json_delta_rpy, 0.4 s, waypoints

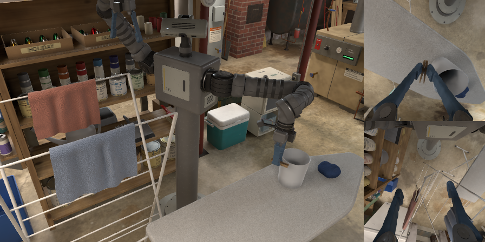R 327 -94 1451, 0 0 -100, -21 98 0, 124. L 207 619 1042, 1 0 -100, -100 -4 -1, 12. Camera 1200 898 1832, -67 -52 -53, -62 79 0

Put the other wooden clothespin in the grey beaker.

{"right": {"position": {"x": -0.3, "y": 0.0, "z": 0.0}}, "left": {"position": {"x": -82.8, "y": 29.6, "z": 12.4}, "rotation": {"roll": 0.1, "pitch": 0.3, "yaw": 3.3}, "grip": 0.00}}
